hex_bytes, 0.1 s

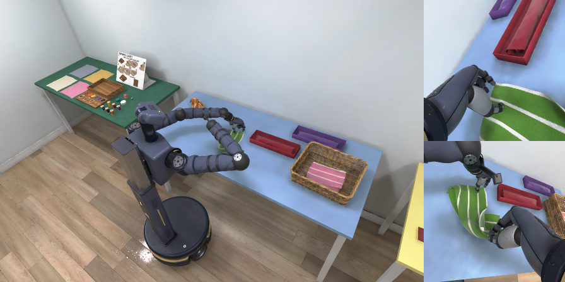R -58 1169 1235, -21 98 7, 83 14 55, 0, tips 14 39 125, 16 53 126, 7 44 67, -10 42 60, -21 41 54. L 72 1299 1456, 0 100 -4, -95 -1 -31, 30, tips 15 -16 124, 15 -78 126, 6 -43 74, -10 -41 66, -21 -39 59. Base. Camera 1336, -7 69 72, 99 10 0

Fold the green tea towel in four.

800800800800800800FFF8008008008008008008008008008008008008008008008017FE823800800800AEA800800800800800800800800800800800800800800800800800800
